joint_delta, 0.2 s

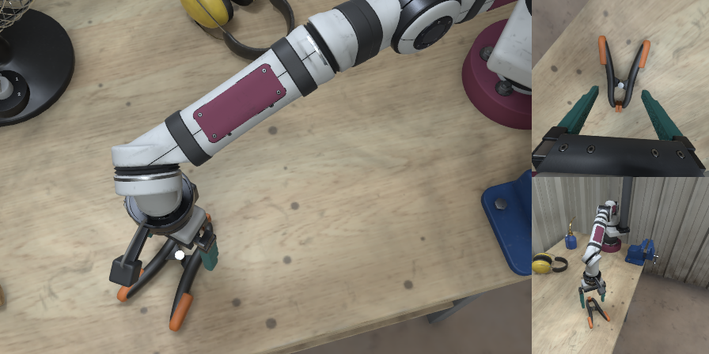R joints -59 71 37 -24 85 124, 294 486 53, 0 0 -100, 100 1 0, 80. Camera 91 634 812, 19 -34 -92, -87 -49 1

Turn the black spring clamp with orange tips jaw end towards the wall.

R500500505502494502501
